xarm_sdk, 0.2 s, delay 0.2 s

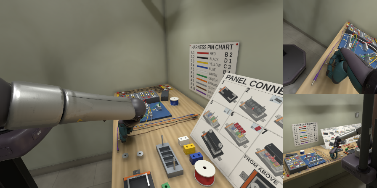R 435 18 4, -23 -3 -97, -12 99 0, 0, tips 18 37 106, 19 54 108, 7 44 71, -10 40 63, -21 39 57. Base. Camera 482 -495 405, 13 93 -35, 98 -18 -12
arm.set_servo_cartesian([434.7, 17.9, 3.9, 179.9, -13.1, -172.8])
arm.set_gripper_position(0)
arm.move_thumb(17.6, 37.2, 105.5)
arm.move_index(18.8, 54.4, 107.6)
arm.move_middle(6.7, 43.5, 71.0)
arm.move_ring(-9.9, 40.3, 63.1)
arm.move_little(-21.3, 39.2, 57.1)
base.move(0.0, 0.0, 0.0)

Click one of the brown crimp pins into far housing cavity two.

arm.set_servo_cartesian([434.2, 17.4, 19.1, 179.9, -13.2, -172.9])
arm.move_thumb(18.0, 43.6, 102.6)
arm.move_index(19.9, 48.8, 105.1)
arm.move_middle(6.7, 43.5, 67.6)
arm.move_ring(-10.0, 40.8, 59.0)
arm.move_little(-21.2, 40.3, 54.6)
